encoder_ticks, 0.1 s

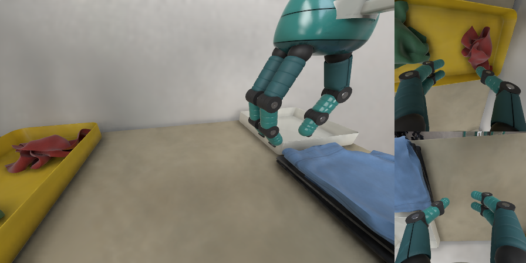R joints 73 62 -52 130 91 -100 -9, 336 -173 199, 0 -1 -100, -1 100 -1, 40, tips 0 -29 146, 12 28 147, -12 28 146. L joints 115 76 -123 99 98 -50 -140, 521 361 171, 26 5 -97, 97 -1 26, 59, tips 0 39 146, 12 -37 147, -12 -37 146. Torso joints 482. Base. Head -11 29. Camera 197 -18 285, 86 -17 -48, -20 -98 0
2881,2755,1455,3523,3088,912,1950,40,0,-29,146,12,28,147,-12,28,146,3353,2918,648,3174,3159,1477,456,59,0,39,146,12,-37,147,-12,-37,146,482,0,0,2048,1917,2373

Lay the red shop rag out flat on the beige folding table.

2880,2756,1454,3522,3088,912,1949,40,0,-29,146,12,28,147,-12,28,146,3305,2901,662,3103,3153,1521,417,59,0,39,146,12,-37,147,-12,-37,146,482,0,0,2048,1918,2375
